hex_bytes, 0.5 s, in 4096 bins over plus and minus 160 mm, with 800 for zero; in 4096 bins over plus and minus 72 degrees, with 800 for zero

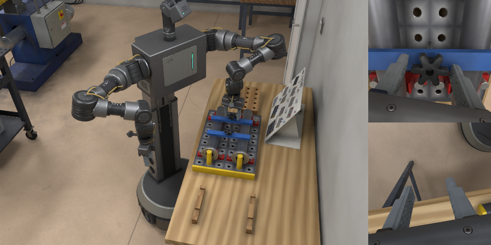R -207 1222 1204, 0 100 0, 23 0 97, 46. L 219 1238 1536, 0 100 0, -90 0 44, 59. Base. Camera 2238, -2 64 77, 100 3 0

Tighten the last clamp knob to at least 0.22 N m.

80080080080080080095F80B7FE7F780080017C76F800800800
